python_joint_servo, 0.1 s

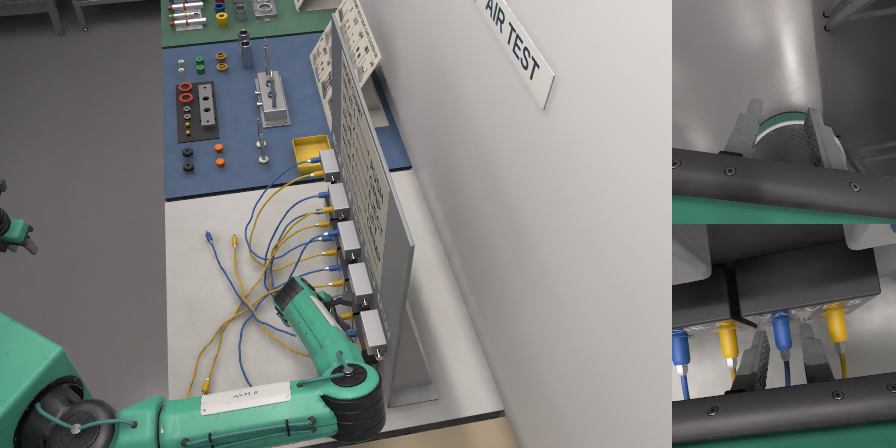R joints 98 56 -123 107 -127 73 -65, 604 -414 67, 34 -42 -84, -77 -63 0, 28. L joints 98 82 -105 143 70 -83 83, 395 347 163, 25 9 -96, 34 -94 1, 40. Torso joints 673. Base. Camera -94 -759 1355, 58 31 -76, 47 -88 0
right.servo_j([1.706, 0.972, -2.155, 1.873, -2.223, 1.282, -1.138])
right.gripper.move(0.028)
left.servo_j([1.713, 1.428, -1.830, 2.502, 1.219, -1.442, 1.453])
left.gripper.move(0.040)
torso.move(0.673)
base.move(0.000, 0.000, 0.000)

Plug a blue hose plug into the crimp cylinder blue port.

right.servo_j([1.736, 0.978, -2.139, 1.921, -2.201, 1.329, -1.129])
left.servo_j([1.712, 1.429, -1.830, 2.502, 1.218, -1.442, 1.453])
